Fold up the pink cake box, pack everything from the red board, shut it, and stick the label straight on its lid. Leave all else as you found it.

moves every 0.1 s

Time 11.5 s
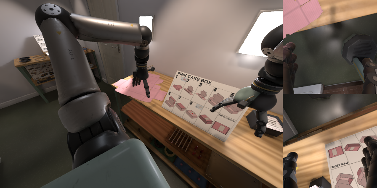C537 R593578314500600500449500586126t500425645i523574647m500574647r477574647e575507241 L498585379500600500551500414126t500576645i523426647m500426647r477426647e434501341 E560538

R499499498 L500499498
R499498498 L500497498
R500493498e499495502 L499492499e502494501
R500486498e500488502 L499486499e501487502
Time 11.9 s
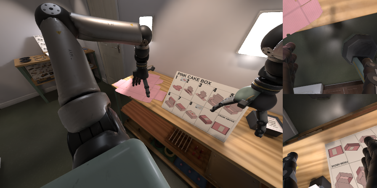C537 R593578314500600500449500586126t500425645i523574647m500574647r477574647e574508241 L498585379500600500551500414126t500576645i523426647m500426647r477426647e434501340 E560538

R499480498e499482502 L500480498e502481502
R499476498e497479503 L500475498e502478500
R499472498e494478504 L499471498e503475499
R500474498e496479503 L499473499e502476500
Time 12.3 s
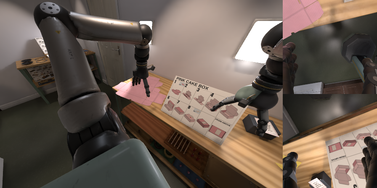C537 R593576314500600500449500586126t500425645i523574647m500574647r477574647e574508241 L498584379500600500551500414126t500576645i523426647m500426647r477426647e434501340 E560538

R499476498e498480503 L499476499e502478501
R499478498e499480502 L500478499e502479502
R499478498e498480503 L500477498e502478501
R500478498e498480502 L500477498e502478501
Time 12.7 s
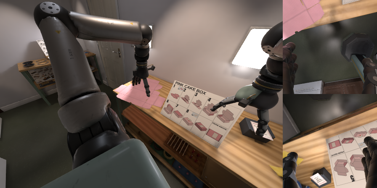C537 R593576314500600500449500586126t500425645i523574647m500574647r477574647e573508241 L498584379500600500551500414126t500576645i523426647m500426647r477426647e434501340 E560538

R500477498e498480502 L499477498e502478501
R499477497e498480502 L499478498e502479501
R499478498e498481502 L500478498e502479501
R499480498e499482503 L500479498e502480502
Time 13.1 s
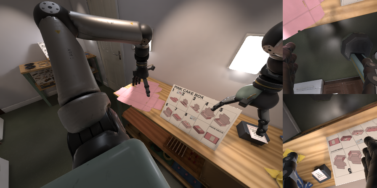C537 R593576314500600500449500586126t500425645i523574647m500574647r477574647e573508241 L498584379500600500551500414126t500576645i523426647m500426647r477426647e434501340 E560538

R499480498e499481503 L500479499e502480502
R499482498e501482502 L499481499e501481503
R500487498e502485501 L499486498e501485504
R500494497
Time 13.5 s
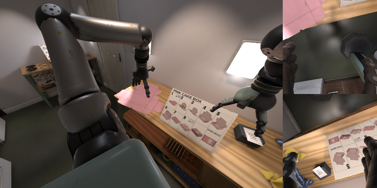C537 R593578314500600500449500586126t500425645i523574647m500574647r477574647e574507241 L498585379500600500551500414126t500576645i523426647m500426647r477426647e434501341 E560538

hold
hold
hold
hold
hold
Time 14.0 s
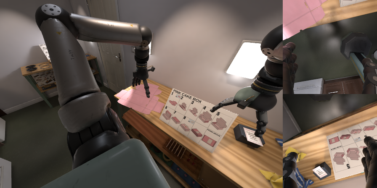C537 R593578314500600500449500586126t500425645i523574647m500574647r477574647e574507241 L498586379500600500551500414126t500576645i523426647m500426647r477426647e434501341 E560538

B500502500
B500505501
B501510503
B501514504
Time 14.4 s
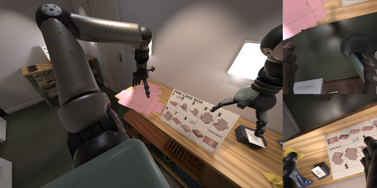C537 R593578314500600500449500586126t500425645i523574647m500574647r477574647e574507241 L497585379500600500551500414126t500576645i523426647m500426647r477426647e434501341 E560538

B501519505
L499499500 B502524506
B502528508
B502531508
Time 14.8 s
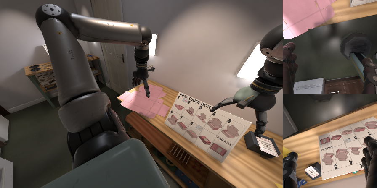C537 R593578314500600500449500586126t500425645i523574647m500574647r477574647e575507240 L497585379500600500551500414126t500576645i523426647m500426647r477426647e435501340 E560538

B502535509
B503540510
B503543512
B503546513
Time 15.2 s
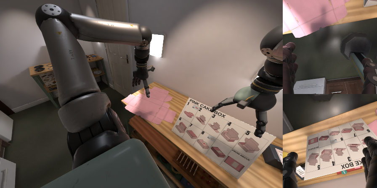C537 R593578314500600500449500586126t500425645i523574647m500574647r477574647e575507239 L497585379500600500551500414126t500576645i523426647m500426647r477426647e435501339 E560538

B502549513
B503552513
B503554514
R499499498 B503556515
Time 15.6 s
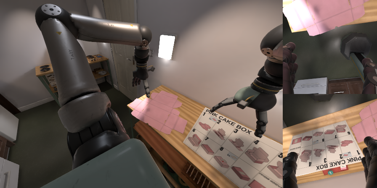C537 R593578314500600500449500586126t500425645i523574647m500574647r477574647e574507241 L498585379500600500551500414126t500576645i523426647m500426647r477426647e434501341 E560538

B503558516
B504560516
B504561516
B503561516
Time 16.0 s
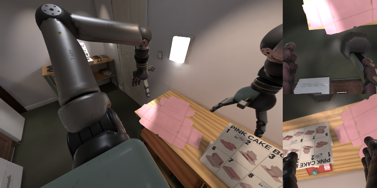C537 R593578314500600500449500586126t500425645i523574647m500574647r477574647e576507237 L498585379500600500551500414126t500576645i523426647m500426647r477426647e436501338 E560538

B503563517
B504563517
B504563517
B504562516
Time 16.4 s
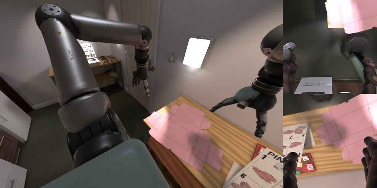C537 R593578314500600500449500586126t500425645i523574647m500574647r477574647e574507241 L498585379500600500551500414126t500576645i523426647m500426647r477426647e434501341 E560538

B504562516
B503560516
B503559516
B503559516
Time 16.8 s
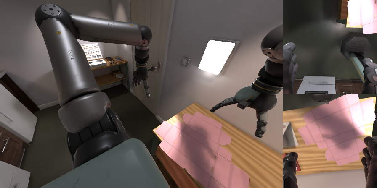C537 R593578314500600500449500586126t500425645i523574647m500574647r477574647e576507238 L498585379500600500551500414126t500576645i523426647m500426647r477426647e436501338 E560538

B503556515
B503554514
B503551513
B503547513
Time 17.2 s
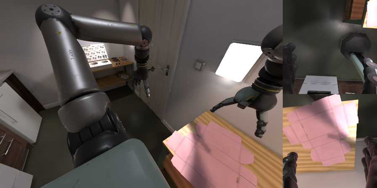C538 R593578314500600499449501586126t500425645i523574647m500574647r477574647e576507237 L498586378500600500551500414126t500576645i523426647m500426647r477426647e436501338 E560538

B503546512
B503542511
B502538510
B502535510
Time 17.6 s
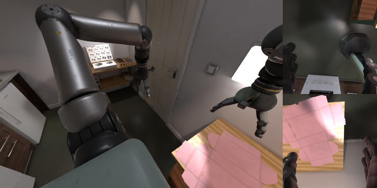C538 R593578314500600500449500586126t500425645i523574647m500574647r477574647e575507240 L498585378500600500551500414126t500576645i523426647m500426647r477426647e434501340 E560538

B502530508
B502527507
B502523506
B501518505
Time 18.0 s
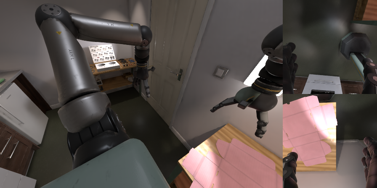C538 R594578314500600500449500586126t500425645i523574647m500574647r477574647e575507239 L498585378500600500551500414126t500576645i523426647m500426647r477426647e435501339 E560538

B501513503
B501509502
hold
hold
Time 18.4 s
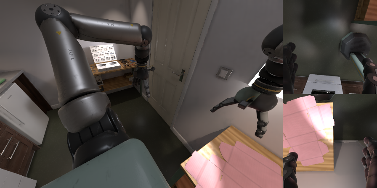C538 R594578314500600500449500586126t500425645i523574647m500574647r477574647e575507240 L498585378500600500551500414126t500576645i523426647m500426647r477426647e434501340 E560538

hold
hold
hold
hold
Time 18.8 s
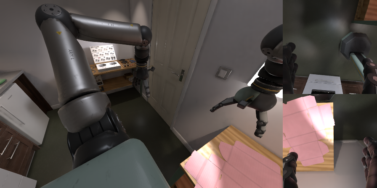C537 R593578314500600500449500586126t500425645i523574647m500574647r477574647e574507241 L498585379500600500551500414126t500576645i523426647m500426647r477426647e434501341 E560538

E491502
E469508
E437516
R500499497 E404525
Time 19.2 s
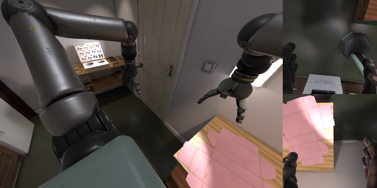C540 R579577328500600500436500577126t500425645i523574647m500574647r477574647e572506253 L474585377500600500564500423126t500576645i523426647m500426647r477426647e417500330 E550540

E377532
E361536
E358537
E366535
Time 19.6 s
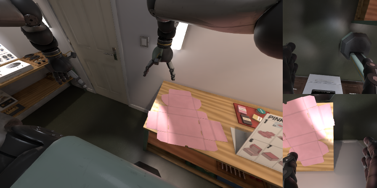C548 R512574359500600500404500529126t500425645i523574647m500574647r477574647e547504293 L398582342500600500596500471126t500576645i523426647m500426647r477426647e376497271 E517549

E386529
E417521
hold
hold
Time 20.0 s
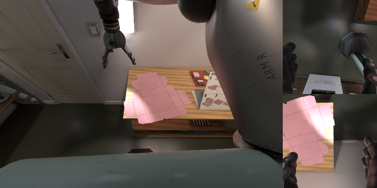C553 R469573358500600500400500495126t500425645i523574647m500574647r477574647e525502307 L367581304500600500600500505126t500576645i523426647m500426647r477426647e371496230 E498554

hold
hold
hold
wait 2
R513508505500501502500t500502500i500498500m500498500r500498500e513500507 Lt500497500i500503500m500503500r500503500
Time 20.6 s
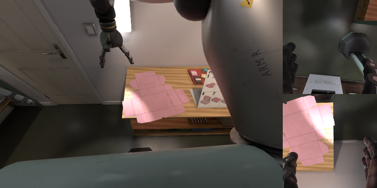C554 R467573358500600500400500493126t500425645i523574647m500574647r477574647e523502308 L366581301500600500600500507126t500576645i523426647m500426647r477426647e371496227 E496554

R525517513499503503500t500506500i500494500m500494500r500494500e528505516 Lt500494500i500506500m500506500r500506500
R534524517499504504500t500509500i500491500m500491500r500491500 Lt500491500i500509500m500509500r500509500
R537527518500504504500t500510500i500490500m500490500r500490500 Lt500490500i500510500m500510500r500510500
R539529517500505504500t500510500i500490500m500490500r500490500 Lt500490500i500510500m500510500r500510500
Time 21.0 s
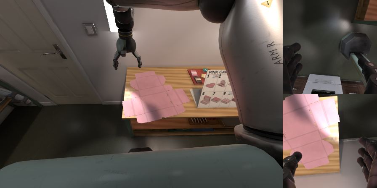C554 R478583365496600499400496498113t500433646i523564647m500564647r477564647e539505316 L366580301500600500600500507113t500567645i523436647m500436647r477436647e371496227 E496554

R540528515501505503500t500508500i500490500m500490500r500490500 Lt500492500i500510500m500510500r500510500
R542528513502505502500t500506499i500489499m500489499r500489499 Lt500494500i500511500m500511500r500511500
R543527512502506502500t500506499i500489499m500489499r500489499 Lt500494500i500511500m500511500r500511500
R545527512502506502500t500506500i500489500m500489500r500489500 Lt500493500i500511500m500511500r500511500
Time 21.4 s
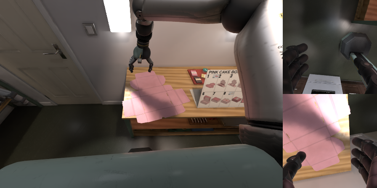C554 R496595371492600501401492506091t500442645i523551646m500551646r477551646e559513322 L365581301500600500600500507092t500558646i523449647m500449647r477449647e371496227 E496554

R543526512503506503500t500508499i500489500m500489500r500489500e538513503 Lt500492499i500511500m500511500r500511500
R543526512503506503500t500509499i500489500m500489500r500489500 Lt500492499i500511500m500511500r500511500
R544526513502506503500t500510500i500489500m500489500r500489500 Lt500491500i500512500m500512500r500512500
R544526513501505503500t500510500i500489500m500489500r500489500 Lt500491500i500512500m500512500r500512500
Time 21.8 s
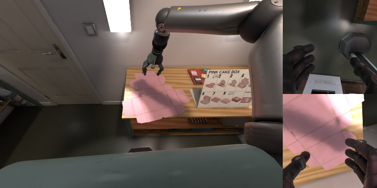C554 R516608378487599506402487516067t500452645i523537646m500537646r477537646e575519322 L365580301500600500600500507067t500549645i523464647m500464647r477464647e370496227 E496554

R545526513501505504500t500510500i500488500m500488500r500488500 Lt500490500i500512500m500512500r500512500
R545526514500506505500t500510500i500495500m500495500r500495500 Lt500490500i500505500m500505500r500505500
R543526514500505505500t500510500i500495500m500495500r500495500 Lt500490500i500505500m500505500r500505500
R543529515500505505500t500511500e520519497 Lt500489500
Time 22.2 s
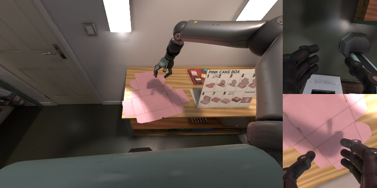C554 R535621385481598507405480523048t500463645i523528647m500528647r477528647e589528321 L365580301500600500600500507048t500538645i523472647m500472647r477472647e370496227 E496554

R541530514499505505500t500501500i500499500m500499500r500499500 Lt500489500
R541531514500505505500t500508498i500494499m500494499r500494499 Lt500492498i500505499m500505499r500505499
R539529513501505505500t500501500i500499500m500499500r500499500 Lt500499500i500500499m500500499r500500499
R541530511501506505500t500505500 Lt500498500i500499500m500499500r500499500
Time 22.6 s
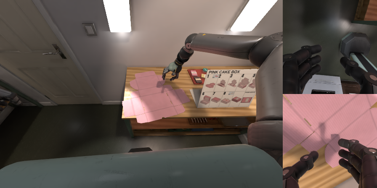C554 R550632391475597507408474530039t500468644i523525646m500525646r477525646e597537319 L365580301500600500600500507036t500530645i523476646m500476646r477476646e370496227 E496554

R540530509502506505500t500502500 Lt500498500
R537532508503506504500t500511498i500495499m500495499r500495499
R532533506502505503500t500501500i500501500m500501500r500501500
R520533503t500501500i500500501m500500501r500500501
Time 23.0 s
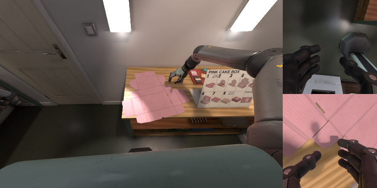C554 R567649395470595512413468537033t500473644i523524646m500524646r477524646e602547317 L365580301500600500600500507037t500528645i523474647m500474647r477474647e370496227 E496554

R507530500501501500500t500498501i500503501m500503501r500503501e494516504
R500517499
hold
R500499498
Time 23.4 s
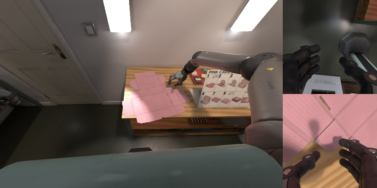C554 R567655395470595513413467537037t500472645i523526647m500526647r477526647e601551318 L365580301500600500600500507037t500528645i523474647m500474647r477474647e370496226 E496554

hold
hold
hold
R501499499 L501499499
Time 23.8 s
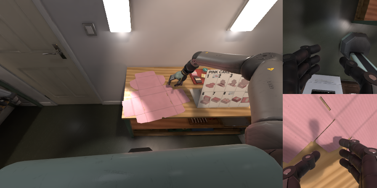C554 R567655395470595513413467537037t500472645i523526647m500526647r477526647e601551318 L365580301500600500600500507037t500528645i523474647m500474647r477474647e370496227 E496554

L501498498
hold
L501499498
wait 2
R500499499
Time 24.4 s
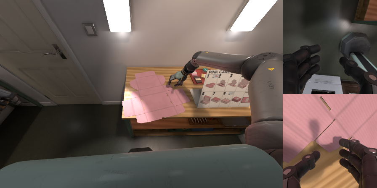C554 R568655395470595513413467537037t500472645i523526647m500526647r477526647e601551318 L365580301500600500600500507037t500528645i523474647m500474647r477474647e370496226 E496554

L500500499500499500500
L500502499501497499500
L499504499501494498500
L498505499502492498500
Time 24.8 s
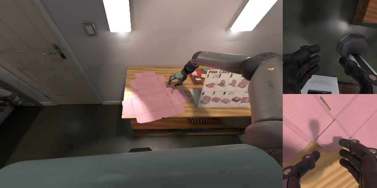C554 R567655395470595513413467537037t500472645i523526647m500526647r477526647e601551318 L365581301502600501599498512037t500528645i523474647m500474647r477474647e369497226 E496554

L498507500502490497500
L498510500502488497500e493509498
L498512501502485496500e493511497
L499514501503483495500e491515497
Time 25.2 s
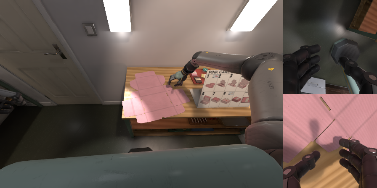C554 R567655395470595513413467537037t500472645i523526647m500526647r477526647e601551318 L364586302506600504595493530037t500528645i523474647m500474647r477474647e366502224 E496554

L500516503503481494500
L500517504502480493500
L501520505501478492500
L503522507501477491500
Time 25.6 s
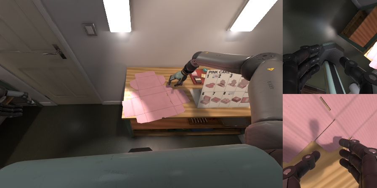C554 R568655395470595513413467537037t500472645i523526647m500526647r477526647e601551318 L364595305516598511578481560037t500528645i523474647m500474647r477474647e362511222 E496554

L506523508501476490500
L509525509500474490500
L511526512499473489500
L514527515498473487500e489533507
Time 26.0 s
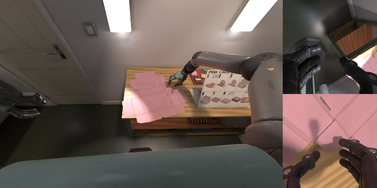C554 R568655395470595513413467537037t500472645i523526647m500526647r477526647e601551318 L368605309525595518549472582037t500528645i523474647m500474647r477474647e357522222 E496554

L517528517497473487500e489536509
L522528518495473486500e490537512
L525526520494473486500e492534514
L529527522493473485500e494534518
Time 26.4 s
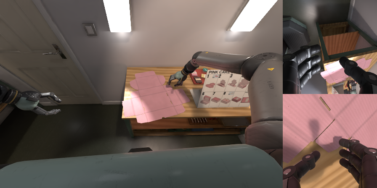C554 R568655395470595513413467537037t500472645i523526647m500526647r477526647e601551318 L377617318536590524506473596037t500528645i523474647m500474647r477474647e353537227 E496554

L532525524492474485500e495533521
R501499499 L536524525490474485500e497533524
L538522526489474486500e499531526
L542521526488475485500e500529529
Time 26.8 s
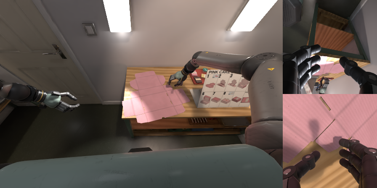C554 R568655395470595513413467537037t500472645i523526647m500526647r477526647e601551318 L391628329546585527464490593037t500528645i523474647m500474647r477474647e352551236 E496554

L545517527488476486500e503525532
L546514526487477487500e505521534
L548514524486478488500e507519536
L548511523486479489500e509516535
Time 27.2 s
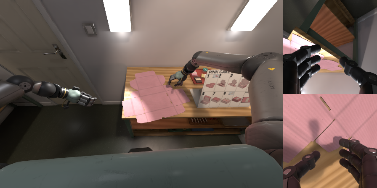C554 R568655395470595513413467537037t500472645i523526647m500526647r477526647e601551317 L414636342554580527433521571037t500528645i523474647m500474647r477474647e354559250 E496554

L548509522485479489500e511513536
L547507520485480490500e513510538
L547506518485481492500e515508539
L545505517486482493500e516504538
